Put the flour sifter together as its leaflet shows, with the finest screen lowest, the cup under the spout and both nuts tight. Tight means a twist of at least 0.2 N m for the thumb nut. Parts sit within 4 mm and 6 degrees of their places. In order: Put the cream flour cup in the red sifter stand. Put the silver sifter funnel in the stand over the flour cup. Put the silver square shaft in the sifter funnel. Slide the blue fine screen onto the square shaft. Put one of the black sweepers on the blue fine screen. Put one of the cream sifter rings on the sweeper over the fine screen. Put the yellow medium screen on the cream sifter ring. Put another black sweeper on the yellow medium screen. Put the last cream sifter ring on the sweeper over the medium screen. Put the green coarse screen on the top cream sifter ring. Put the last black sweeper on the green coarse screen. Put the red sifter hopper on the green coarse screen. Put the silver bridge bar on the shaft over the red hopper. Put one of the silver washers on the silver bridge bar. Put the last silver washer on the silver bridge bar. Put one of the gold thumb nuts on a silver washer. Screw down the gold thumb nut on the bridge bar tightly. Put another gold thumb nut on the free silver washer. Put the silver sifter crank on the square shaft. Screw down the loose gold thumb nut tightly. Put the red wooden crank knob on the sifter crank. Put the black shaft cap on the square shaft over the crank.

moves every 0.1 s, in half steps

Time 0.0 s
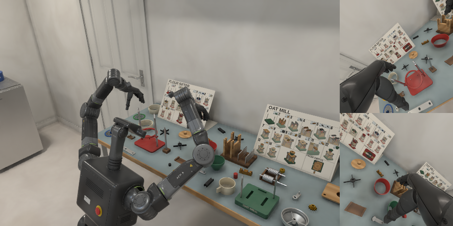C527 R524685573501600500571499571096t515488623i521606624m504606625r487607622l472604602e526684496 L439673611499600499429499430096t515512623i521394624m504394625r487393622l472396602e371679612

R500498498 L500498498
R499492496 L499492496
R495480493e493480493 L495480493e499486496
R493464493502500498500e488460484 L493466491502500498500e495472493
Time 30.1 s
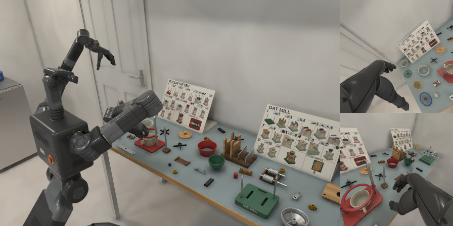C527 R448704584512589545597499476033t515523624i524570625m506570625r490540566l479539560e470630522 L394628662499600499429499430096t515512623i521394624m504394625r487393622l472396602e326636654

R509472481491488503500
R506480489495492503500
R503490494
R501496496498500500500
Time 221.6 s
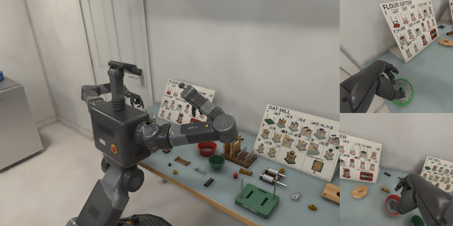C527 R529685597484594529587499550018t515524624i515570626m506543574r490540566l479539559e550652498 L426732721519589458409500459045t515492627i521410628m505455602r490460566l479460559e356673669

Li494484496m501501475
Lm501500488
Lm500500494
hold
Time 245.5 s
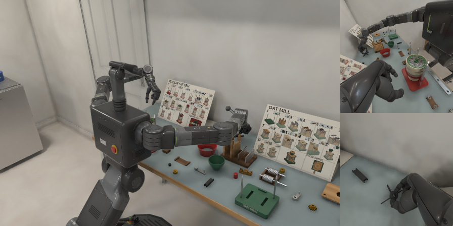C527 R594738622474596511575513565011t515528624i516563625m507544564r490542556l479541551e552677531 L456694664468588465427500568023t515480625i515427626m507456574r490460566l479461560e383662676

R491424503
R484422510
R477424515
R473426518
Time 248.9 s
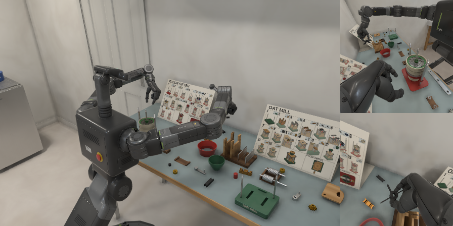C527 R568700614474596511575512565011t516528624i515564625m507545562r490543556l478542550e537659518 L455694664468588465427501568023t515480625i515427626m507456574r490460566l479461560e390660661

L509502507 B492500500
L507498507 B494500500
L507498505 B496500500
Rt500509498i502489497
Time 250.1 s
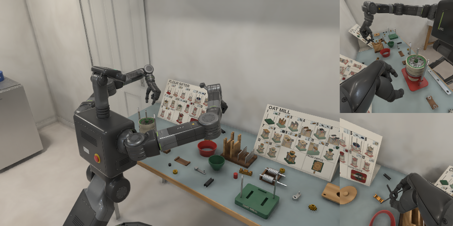C527 R552696614474596511575512565011t516528624i516563625m507545562r490543556l478542550e535657514 L455694664468588465426500568023t515480625i515427626m507456574r490460566l479461560e392660658

R415472513
R415470513500502500500
R417470511
R419470511
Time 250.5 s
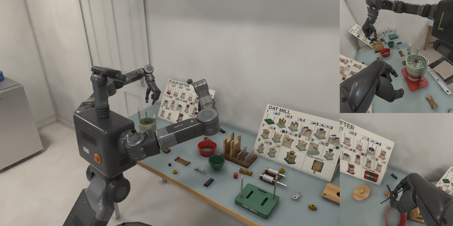C527 R535690617475596511576512564011t516528624i516563625m507545562r490543556l478542550e534653515 L455694664468588465426500568023t515480625i515427626m507456574r490460566l479461560e392660658

R419470513
R419470513
R419470511
R419470511e483470528
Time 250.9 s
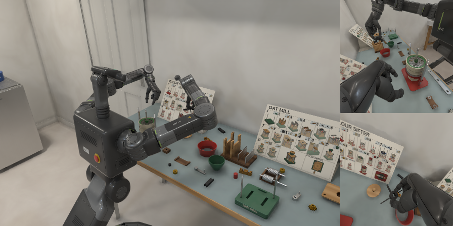C527 R518684619475596512576512564011t516528624i516563625m507545562r490543556l478542550e531648520 L455694664468588465426500568023t515480625i515427626m507456574r490460566l479461560e392661658

R419470511500502502500
R420472510
R418468509
R420472510
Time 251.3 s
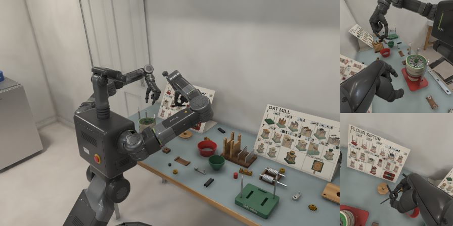C527 R501679622474596512576513563011t516528624i516563625m507545562r490543556l478542550e527642526 L455694664468588465427501568023t515480625i515427626m507456574r490460566l479461560e392661658

R420472510
R420474510
R418482507500500500500
R416492505
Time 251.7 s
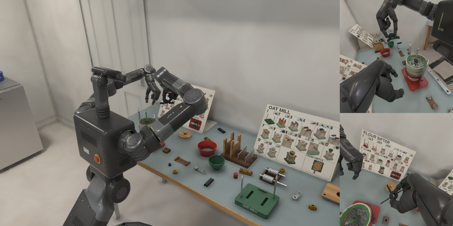C527 R484675624474596511576513563011t516528624i516563625m507545562r490543556l478542550e521636534 L455694664468588465427501568023t515480625i515427626m507456574r490460566l479461560e392661658

R414498505
R414500505
R417500503
R415498501
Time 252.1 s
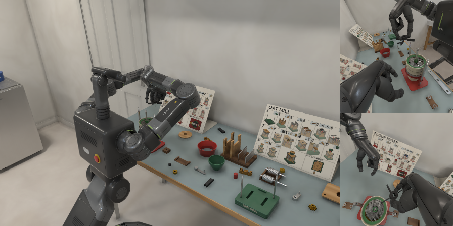C527 R466675625474596511576513563011t516528624i516563625m507545562r490543556l478542550e514632542 L455694664468588465427501568023t515480625i515427626m507456574r490460566l479461560e392661658

R419502497
R428508493
R451520490
R475530490e492500513
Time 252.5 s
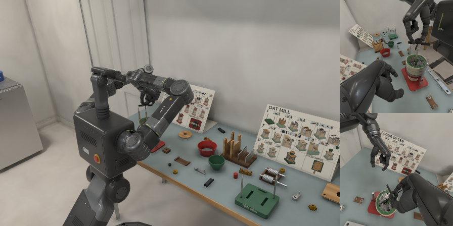C527 R453678624475596511576513563011t516528624i516563625m507545562r490543556l478542550e507630549 L455694664468588465426501568023t515480625i515427626m507456574r490460566l479461560e392661658

R493530493
R499520496
hold
R500500498
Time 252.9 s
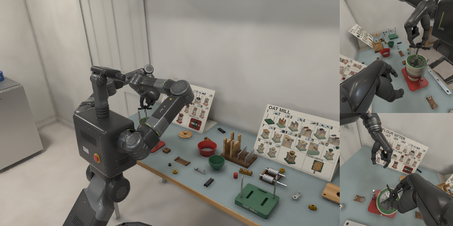C527 R453682623474596511576513563011t516528624i516563625m507545562r490543556l478542550e507631550 L455694664468588465427501568023t515480625i515427626m507456574r490460566l479461560e392660658

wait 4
R501498496
hold
R501498494
hold
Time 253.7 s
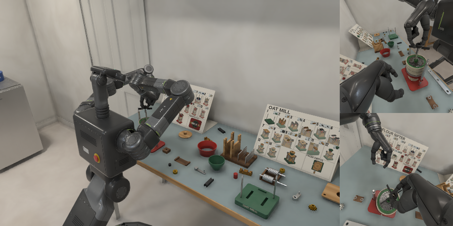C527 R453682623474596511576513563011t516528624i516563625m507545562r490543556l478542550e507631549 L455694664468588465426501568023t515480625i515427626m507456574r490460566l479461560e392660658

hold
hold
R498500498500502498500
R499502496501502496500
R501504496501502496500
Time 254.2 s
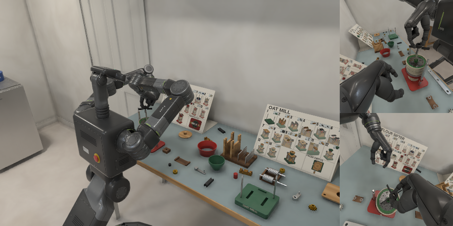C527 R453683623476596512577512563011t516528624i516563625m507545562r490543556l478542550e507631550 L455694664468588465427501568023t515480625i515427626m507456574r490460566l479461560e392660658

R501506496499502494500
R501508496
R501510496
R501512496
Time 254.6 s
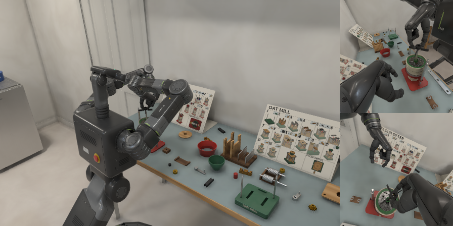C527 R453685623478597511578510562011t516528624i516563625m507545562r490543556l478542550e506631550 L455694664468588465426501568023t515480625i515427626m507456574r490460566l479461560e392660658

R501510496
R501510496
R501510496
R500510498
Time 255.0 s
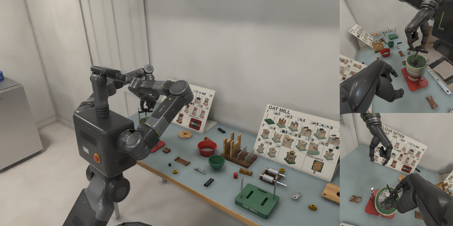C527 R453687623478597511578510562011t516528624i516563625m507545562r490543556l478542550e506632551 L455694664468588465427501568023t515480625i515427626m507456574r490460566l479461560e392660658

R500510498
R499510496
R499510496
R499510496
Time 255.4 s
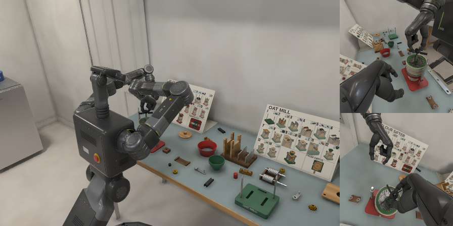C527 R453690623478597511578510562011t516528624i516563625m507545562r490543556l478542550e507633551 L455694664468588465427501568023t515480625i515427626m507456574r490460566l479461560e392660658

R500510498
R500508498
R500506498
R501504496
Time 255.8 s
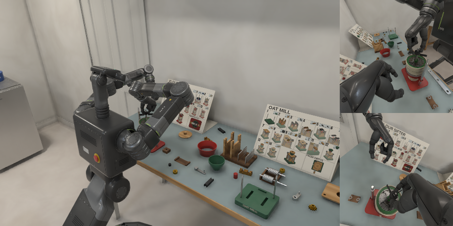C527 R453692623478597511578510562011t516528624i516563625m507545562r490543556l478542550e507634552 L455694664468588465426501568023t515480625i515427626m507456574r490460566l479461560e392660658

hold
hold
hold
R500500498500498500500
R500500498502492500500
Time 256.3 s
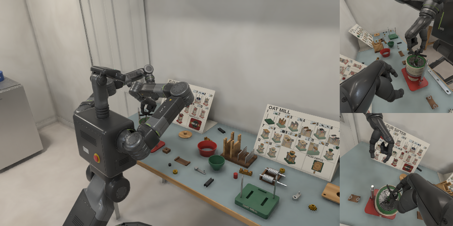C527 R453693623478597511577510563011t516528624i516563625m507545562r490543556l478542550e507634552 L455694664468588465426501568023t515480625i515427626m507456574r490460566l479461560e392660658

R500502498502486500500
R500504498500482500500
R502506498500480498500
R502506498500476498500
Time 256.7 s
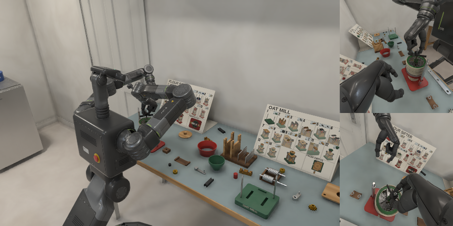C527 R454694623478597509568509573011t516528624i516563625m507545562r490543556l478542550e510636551 L455694664468588465426501568023t515480625i515427626m507456574r490460566l479461560e392660658

R500508498500474500500
R500508498500474502500
R500508498502474500500
R500506498502474500500
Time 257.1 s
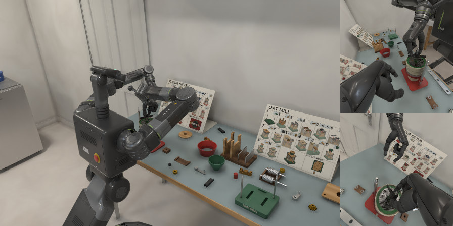C527 R454696623476597504553509584011t516528624i516563625m507545562r490543556l478542550e513640549 L455694664468588465426501568023t515480625i515427626m507456574r490460566l479461560e392660658

R500506498500474500500
R500506498500474500500
R500508500500474500500
R500508500500476500500
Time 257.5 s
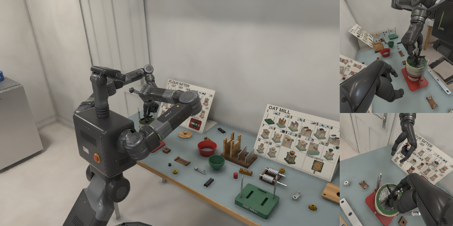C527 R454698623476597499536510593011t516528624i516563625m507545562r490543556l478542550e516644547 L455694664468588465426501568023t515480625i515427626m507456574r490460566l479461560e392660658

R500508498500476500500
R500508498500474500500
R500508498502474500500
R500506498502474500500
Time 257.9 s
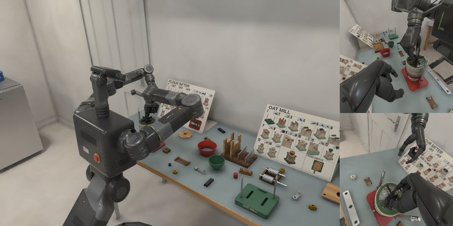C527 R454700623477597495518509598011t516528624i516563625m507545562r490543556l478542550e519648546 L455694664468588465426501568023t515480625i515427626m507456574r490460566l479461560e392660658

R500506498500478500500
R500508498500480500500
R498508498
R501508496
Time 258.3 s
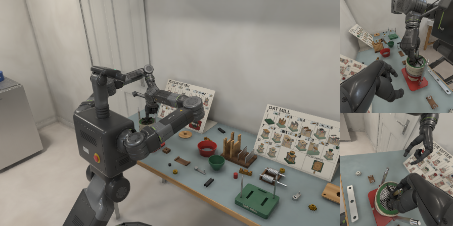C527 R454702623477597493507509599011t516528624i516563625m507545562r490543556l478542550e520651546 L455694664468588465426501568023t515480625i515427626m507456574r490460566l479461560e392660658

R501506496500500500500
R500504498
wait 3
Rt500505499i500495499
Rt500501500i500499500
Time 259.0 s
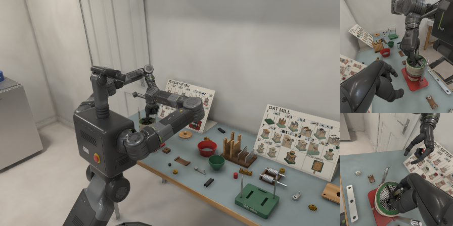C527 R454703623477597492507510599011t516528624i516563625m507545562r490543556l478542550e520652546 L455694664468588465426501568023t515480625i515427626m507456574r490460566l479461560e392660658

Rt500499500i500501500
Rt500498500i500502500
Rt500498500i500502500
Rt500497500i500503500
Rt500494500i500507500m500499504r500499504l500499503
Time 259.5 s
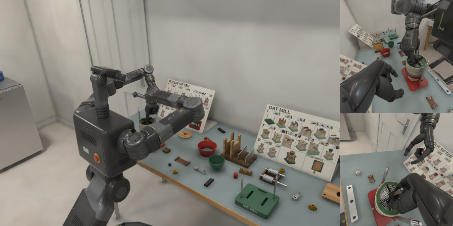C527 R454703624477597492507510599016t515525624i516566625m507545562r490543556l478542550e520652546 L455694664468588465426501568023t515480625i515427626m507456574r490460566l479461560e392660658

Rt500495500m500499506
Rt500497500r500498507l501498506
R501498496m500500506r500499504l500499503
Ri500501500m500500506r500500502
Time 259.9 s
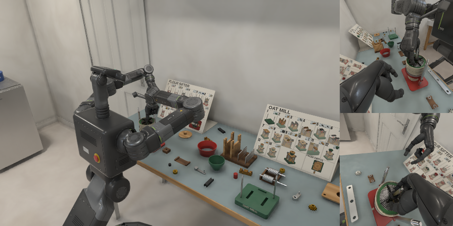C527 R454703623477597492507510599023t515520624i515572625m507544569r490541562l479540556e520652546 L455694664468588465427501568023t515480625i515427626m507456574r490460566l479461560e392660658

Rr500500502l500500502
Rm500500503
Rr500500502
Rr500500502l500500502
hold
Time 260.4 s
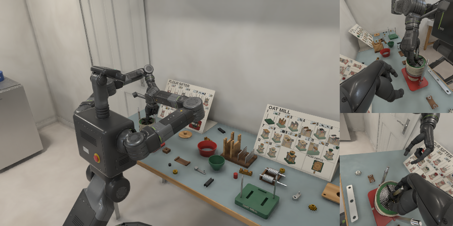C527 R454703623477597492507510599023t515520624i515573625m507544574r490541565l478540558e520652546 L455694664468588465427501568023t515480625i515427626m507456574r490460566l479461560e392660658

R501488496
R503476496r500499501l501499501
R507460497
R511448498
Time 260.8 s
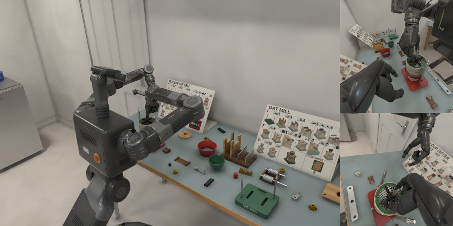C527 R455698623477597492507510599023t515520624i515573625m507544574r490540566l479539560e520650545 L455694664468588465426501568023t515480625i515427626m507456574r490460566l479461560e392660658

R511434498
R512428498
R516430499
R525440496e498474486
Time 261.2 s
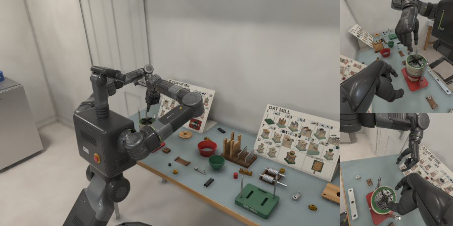C527 R458684624477597492507509599023t515520624i515573625m507544574r490540566l479539560e519644543 L455694664468588465426501568023t515480625i515427626m507456574r490460566l479461560e392660658

R544462491
R563486486
R574496483
R574500483
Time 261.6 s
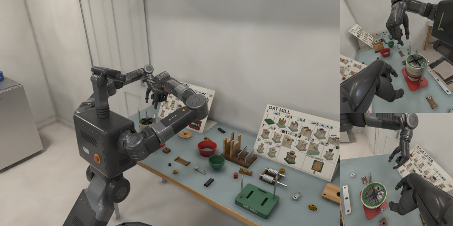C527 R471681622477597492507509599023t515520624i515573625m507544574r490540566l479539560e523644537 L455694664468588465426501568023t515480625i515427626m507456574r490460566l479461560e392661658

R573498485
R572500483
R568506480500502498500
R567514476501504496500
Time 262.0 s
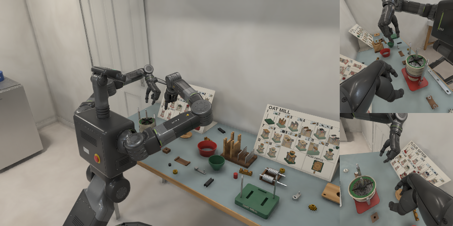C527 R486682619478597493508509599023t515520624i515573625m507544574r490540566l479539560e528648529 L455694664468588465426501568023t515480625i515427626m507456574r490460566l479461560e392661658

R563522472501506492500
R562530467502508490500e517510454
R558532467502510490500
R558532467502510490500
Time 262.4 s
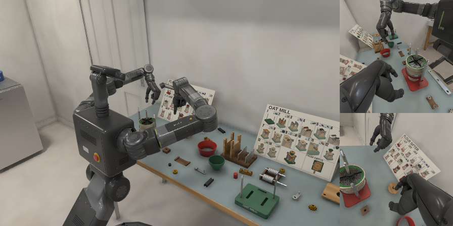C527 R499688613484599495515507599023t515520624i515573625m507544574r490540566l479539560e532651520 L455694664468588465427501568023t515480625i515427626m507456574r490460566l479461560e392659658

R558538469501510492500
R559530471504510490500
R560530469502510490500
R558532467502510490500
